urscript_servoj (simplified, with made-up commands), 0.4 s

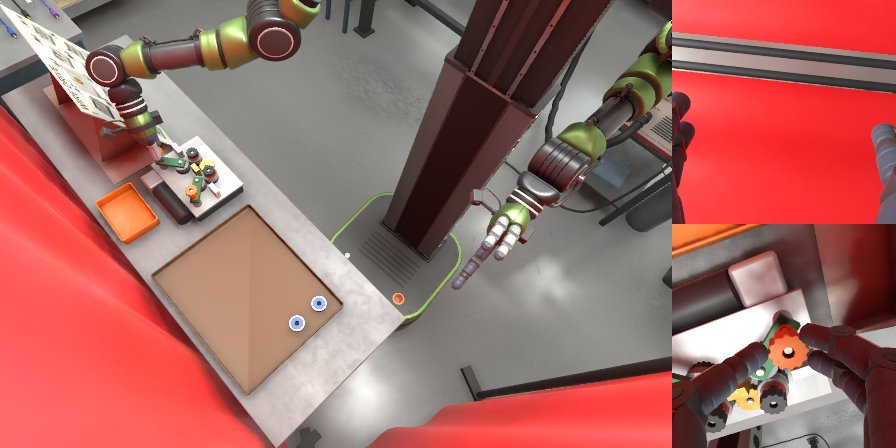R joints 40 30 53 33 -96 69, 523 -529 968, -2 -7 -100, -33 -94 7, 25, tips 0 -20 144, 12 20 146, -12 25 147. L joints -7 -55 140 -11 -32 13, 360 214 1215, 100 0 7, 7 0 -100, 126, tips 0 75 145, 12 -74 147, -12 -74 147. Torso joints 839. Base. Camera 720 166 1857, -36 -24 -90, -67 74 7
right: servoj([0.7024, 0.5267, 0.9198, 0.5838, -1.6818, 1.1967])
right: rq_move(204)
right: set_thumb([0.000, -0.020, 0.144])
right: set_index([0.012, 0.020, 0.146])
right: set_middle([-0.012, 0.025, 0.147])
left: servoj([-0.1175, -0.9633, 2.4494, -0.1841, -0.5520, 0.2285])
left: rq_move(0)
left: set_thumb([0.000, 0.075, 0.145])
left: set_index([0.012, -0.074, 0.147])
left: set_middle([-0.012, -0.074, 0.147])
set_torso([0.839])
set_base([0.000, 0.000, 0.0000])

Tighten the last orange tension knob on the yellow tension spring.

right: servoj([0.7050, 0.4749, 1.0926, 0.6104, -1.7625, 1.3017])
right: rq_move(133)
right: set_thumb([0.000, -0.038, 0.145])
right: set_index([0.012, 0.043, 0.146])
right: set_middle([-0.012, 0.038, 0.146])
left: servoj([-0.1155, -0.9639, 2.4495, -0.1813, -0.5512, 0.2251])
set_base([0.000, 0.000, 0.0001])
